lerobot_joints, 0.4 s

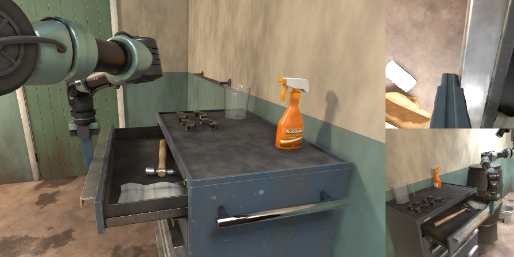R joints -49 86 -105 79 -91 74 39, 70 489 60, -1 0 -100, 100 0 -1, 0. Torso joints 642. Camera 205 -278 405, 24 92 -30, 97 -25 2
{"j1.pos": -49.4, "j2.pos": 86.2, "j3.pos": -104.9, "j4.pos": 79.3, "j5.pos": -90.9, "j6.pos": 74.4, "j7.pos": 39.2, "grip.pos": 0, "t1.pos": 642.1}

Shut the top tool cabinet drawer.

{"j1.pos": -42.0, "j2.pos": 86.4, "j3.pos": -105.2, "j4.pos": 76.1, "j5.pos": -89.9, "j6.pos": 74.3, "j7.pos": 28.5, "grip.pos": 0, "t1.pos": 642.2}
